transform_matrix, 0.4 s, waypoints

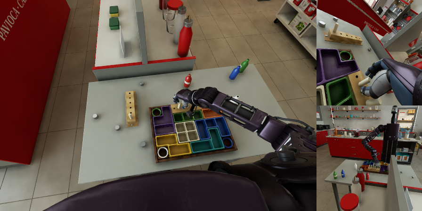R 441 -168 84, 3 2 -100, 86 52 4, 28, tips 12 19 105, 20 60 105, 5 59 105, -8 35 51, -18 34 46. Base. Camera 115 -13 699, 48 -7 -88, -15 -99 0
matrix: -0.516 0.856 0.029 0.441 0.856 0.516 0.025 -0.168 0.006 0.038 -0.999 0.084; gripper: 0.028; thumb: 0.012 0.019 0.105; index: 0.020 0.060 0.105; middle: 0.005 0.059 0.105; ring: -0.008 0.035 0.051; little: -0.018 0.034 0.046
base: 0.000 0.000 0.000

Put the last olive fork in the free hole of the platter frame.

matrix: -0.509 0.860 0.043 0.441 0.861 0.508 0.022 -0.168 -0.003 0.048 -0.999 0.091; gripper: 0.027; thumb: 0.012 0.020 0.105; index: 0.019 0.060 0.105; middle: 0.005 0.060 0.105; ring: -0.008 0.033 0.054; little: -0.017 0.032 0.049
base: 0.000 0.001 -0.001
